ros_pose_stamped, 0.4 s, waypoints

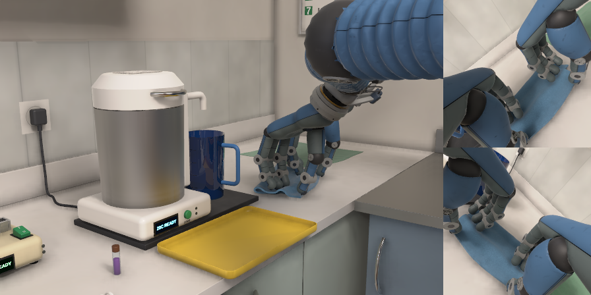R 788 -476 29, 6 1 -100, 87 48 6, 32, tips 26 46 198, 37 104 199, 7 103 200, -22 104 194. L 748 -315 30, 7 4 -100, -100 8 -6, 33, tips 26 -45 198, 37 -104 200, 7 -104 199, -22 -103 194. Camera 145 712 371, 61 -76 -21, -78 -63 -1
right_pose: {position: {x: 0.7878, y: -0.4759, z: 0.0288}, orientation: {x: 0.508, y: 0.861, z: 0.020, w: 0.026}}
right_gripper: {position: 0.0317}
right_thumb: {thumb_x: 0.0263, thumb_y: 0.0460, thumb_z: 0.1981}
right_index: {index_x: 0.0367, index_y: 0.1039, index_z: 0.1995}
right_middle: {middle_x: 0.0071, middle_y: 0.1034, middle_z: 0.1995}
right_ring: {ring_x: -0.0219, ring_y: 0.1042, ring_z: 0.1938}
left_pose: {position: {x: 0.7475, y: -0.3146, z: 0.0295}, orientation: {x: -0.679, y: 0.733, z: -0.008, w: 0.037}}
left_gripper: {position: 0.0328}
left_thumb: {thumb_x: 0.0264, thumb_y: -0.0452, thumb_z: 0.1978}
left_index: {index_x: 0.0372, index_y: -0.1039, index_z: 0.1997}
left_middle: {middle_x: 0.0071, middle_y: -0.1039, middle_z: 0.1991}
left_ring: {ring_x: -0.0220, ring_y: -0.1034, ring_z: 0.1939}

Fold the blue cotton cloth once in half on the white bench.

right_pose: {position: {x: 0.7868, y: -0.4751, z: 0.0255}, orientation: {x: 0.508, y: 0.861, z: 0.016, w: 0.025}}
right_gripper: {position: 0.0195}
right_thumb: {thumb_x: 0.0264, thumb_y: 0.0533, thumb_z: 0.1981}
right_index: {index_x: 0.0367, index_y: 0.0990, index_z: 0.1994}
right_middle: {middle_x: 0.0071, middle_y: 0.0963, middle_z: 0.1995}
right_ring: {ring_x: -0.0219, ring_y: 0.0969, ring_z: 0.1938}
left_pose: {position: {x: 0.7472, y: -0.3158, z: 0.0255}, orientation: {x: -0.679, y: 0.733, z: -0.014, w: 0.041}}
left_gripper: {position: 0.0220}
left_thumb: {thumb_x: 0.0262, thumb_y: -0.0507, thumb_z: 0.1977}
left_index: {index_x: 0.0372, index_y: -0.0968, index_z: 0.1998}
left_middle: {middle_x: 0.0071, middle_y: -0.0990, middle_z: 0.1991}
left_ring: {ring_x: -0.0220, ring_y: -0.0952, ring_z: 0.1939}
